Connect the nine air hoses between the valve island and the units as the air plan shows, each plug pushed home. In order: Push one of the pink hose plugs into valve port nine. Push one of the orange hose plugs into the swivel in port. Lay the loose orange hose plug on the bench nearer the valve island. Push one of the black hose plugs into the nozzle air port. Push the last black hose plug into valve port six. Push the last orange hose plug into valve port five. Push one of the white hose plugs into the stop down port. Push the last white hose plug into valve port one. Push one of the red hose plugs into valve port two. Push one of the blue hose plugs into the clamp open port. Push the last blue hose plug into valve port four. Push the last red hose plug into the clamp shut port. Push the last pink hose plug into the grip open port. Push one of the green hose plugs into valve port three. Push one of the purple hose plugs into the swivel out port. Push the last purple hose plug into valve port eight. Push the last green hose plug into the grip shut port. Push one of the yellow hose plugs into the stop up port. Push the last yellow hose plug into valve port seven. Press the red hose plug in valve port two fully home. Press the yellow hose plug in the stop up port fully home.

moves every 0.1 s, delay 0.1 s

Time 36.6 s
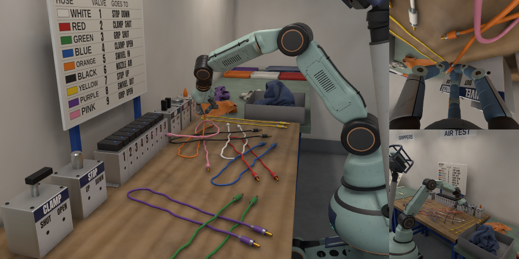C518 R507598614493582557401500487005t500481646i506504646m495504646e585518540

R498502493496472499500i473483477
R498502494497473499500
R498502494497476499500
R498502495497478498500
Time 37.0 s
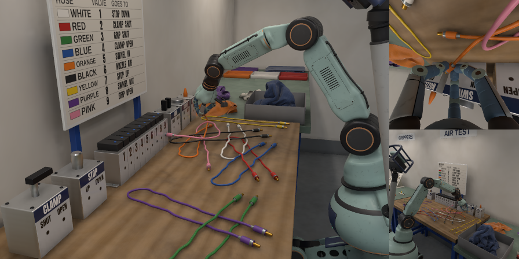C518 R506599611475584547412500453005t500481646i506504646m495504646e590515539

R498502495497479498500t500518491i479487484m521486483
R498502495498480498500t500517492i480488485m520487485
R498502495498480498500
R497503495498478498500
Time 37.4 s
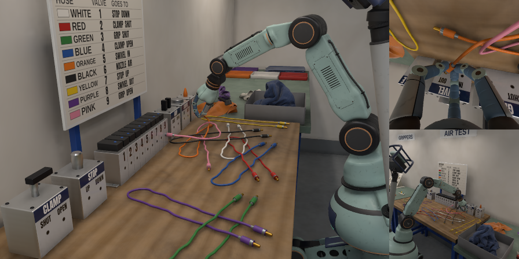C518 R505600608464587533433500426006t500481646i506504646m495504647e593514540

R496504495498477497500
R496505495498479497500
R495506496499482498500i480488486
R496505498500489499500
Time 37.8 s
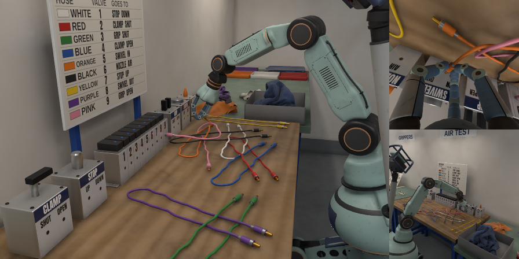C518 R503602605459589520456500410006t500480646i506504646m495504647e592515543

R498505499500495499500
Rt500517492
Rm520488485
Ri481488486
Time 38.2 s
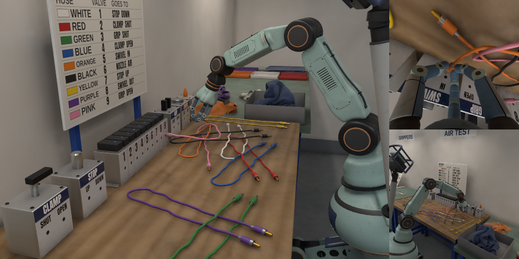C518 R502604605459590515466500406006t500481646i506504647m495504647e590516544

hold
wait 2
R496499499500499502500m520488486
R492498499501497504500
R492498499501497504500
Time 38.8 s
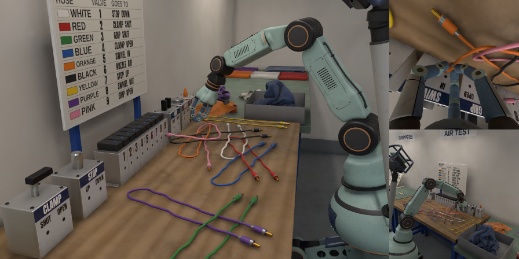C518 R501603604457589515467500406006t500481646i506504647m495504647e590516544

R493499500t500516493
R494500501
R495501501m519488486
R496502500i482488487
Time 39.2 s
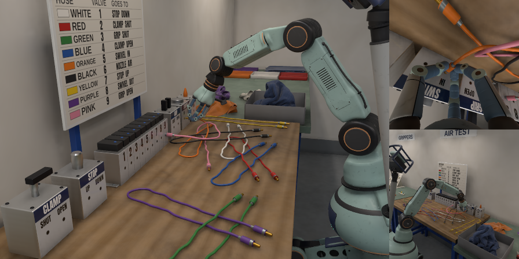C518 R498603604454588515469500405006t500480647i506504647m495504647e589517545

R496502500
R496501501
R496501501t500516493m518489487
Ri481488487m519488486
